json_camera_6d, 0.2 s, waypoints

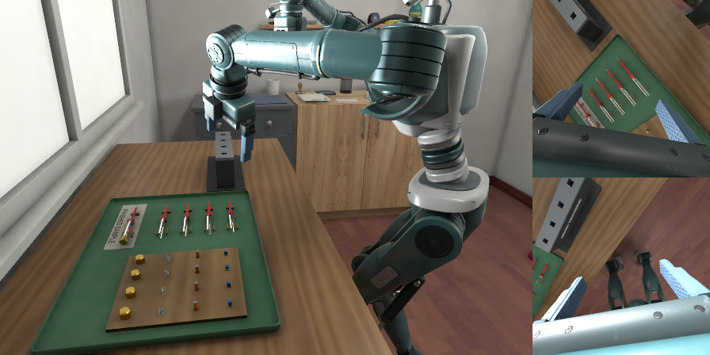R 72 -353 1162, 0 93 38, 55 -32 77, 110. L -80 -79 810, -8 69 72, 64 59 -49, 110. Base. Camera 442, 0 -93 -38
{"right": {"position": [0.072, -0.353, 1.162], "rotation": [-0.836, -0.204, 0.509, 0.548, -0.316, 0.775], "gripper": 0.110}, "left": {"position": [-0.080, -0.079, 0.810], "rotation": [0.763, -0.422, 0.489, 0.641, 0.588, -0.493], "gripper": 0.110}, "base": [0.000, 0.000, 0.000]}

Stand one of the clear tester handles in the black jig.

{"right": {"position": [0.072, -0.353, 1.163], "rotation": [-0.836, -0.204, 0.509, 0.548, -0.316, 0.774], "gripper": 0.110}, "left": {"position": [-0.081, -0.067, 0.816], "rotation": [0.571, -0.575, 0.586, 0.818, 0.464, -0.342], "gripper": 0.110}, "base": [0.000, 0.000, 0.000]}
